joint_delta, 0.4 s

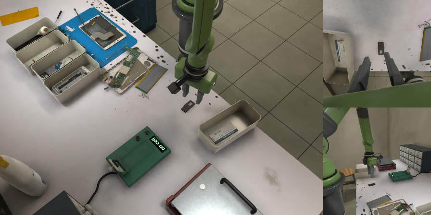R joints -44 39 131 -2 11 25, 218 208 820, 0 0 -100, 25 -97 0, 37. Camera 590 506 1533, -33 -40 -85, -75 66 -2

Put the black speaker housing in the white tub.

R524559510549421582500
